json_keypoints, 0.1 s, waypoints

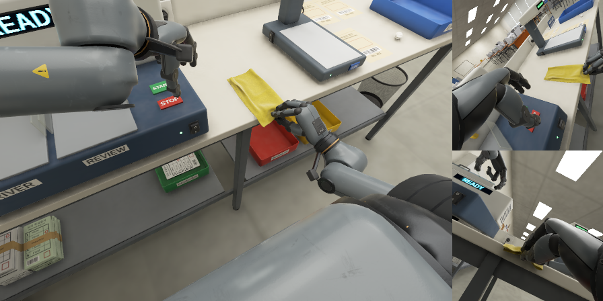R 431 -366 809, 87 26 -42, 44 0 90, 0, tips 16 37 125, 24 50 125, 6 51 126, -13 48 121. L 485 -132 991, 13 -12 -98, -75 64 -17, 64, tips 17 -7 123, 27 -87 125, 6 -87 125, -13 -40 67. Head -28 56. Camera 112 -33 1274, 50 -26 -83, -47 -88 0
{"right": {"points": [326.5, -397.9, 859.6, 426.3, -366.4, 799.9, 435.0, -366.4, 817.9], "thumb": [15.9, 37.0, 124.9], "index": [23.7, 49.6, 124.6], "middle": [5.6, 50.5, 126.1], "ring": [-12.7, 48.2, 121.0]}, "left": {"points": [469.5, -117.3, 1109.0, 453.6, -104.8, 983.5, 516.3, -158.4, 998.2], "thumb": [17.2, -6.8, 123.4], "index": [27.2, -87.0, 125.0], "middle": [5.6, -87.0, 124.5], "ring": [-13.1, -40.0, 66.7]}, "head": [-0.489, 0.976]}

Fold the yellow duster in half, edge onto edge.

{"right": {"points": [348.6, -398.5, 902.8, 436.0, -366.6, 826.5, 447.9, -366.7, 842.6], "thumb": [18.2, 53.1, 120.0], "index": [22.8, 41.5, 122.2], "middle": [5.6, 44.3, 123.2], "ring": [-12.4, 48.5, 120.8]}, "left": {"points": [470.4, -117.8, 1108.6, 454.1, -105.3, 983.2, 517.2, -158.5, 997.6], "thumb": [17.1, -6.2, 123.7], "index": [27.7, -87.1, 125.0], "middle": [5.6, -86.7, 124.5], "ring": [-13.3, -40.9, 66.3]}, "head": [-0.487, 0.975]}
